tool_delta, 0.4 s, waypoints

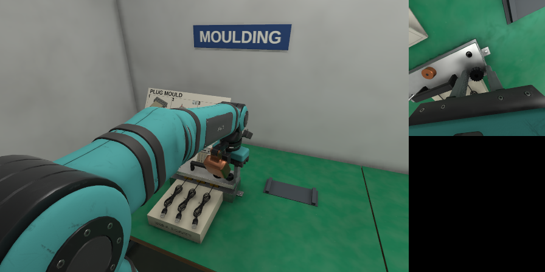R 70 499 613, 0 100 0, 82 0 -58, 40. Base. Camera 1382, -2 48 88, 100 3 0

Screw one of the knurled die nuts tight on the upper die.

R500500500500500500488 B500500500
